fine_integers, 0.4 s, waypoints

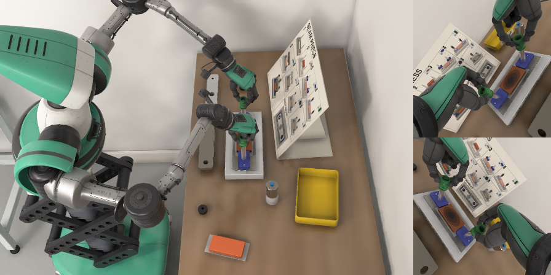R 585 31 960, 0 0 -100, 91 42 0, 17, tips 15 29 124, 24 61 126, 6 60 126, -10 41 58, -21 40 53. L 585 200 953, 0 0 -100, -90 43 0, 17, tips 15 -30 124, 24 -62 126, 6 -61 125, -9 -41 57, -21 -40 52. Base. Camera 627 -962 2227, -10 61 -78, 99 5 -9
58457,3054,96029,-16915,-26459,-7,1650,1534,2917,12412,2407,6097,12580,574,6038,12576,-953,4075,5814,-2119,4005,5307,58498,19998,95340,-16826,26512,-62,1651,1484,-2994,12397,2380,-6171,12571,551,-6119,12479,-947,-4078,5744,-2132,-4036,5208,0,0,0

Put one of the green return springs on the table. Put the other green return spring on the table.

60430,1803,99064,-16911,-26457,30,178,1688,4515,11907,2206,5164,12258,562,5163,12206,-1052,4198,5645,-2106,4078,5194,57469,21791,99122,-16831,26520,-24,249,1685,-4931,11712,2184,-5113,12224,554,-5307,12164,-955,-4100,5724,-2121,-4099,5139,22,-32,-8
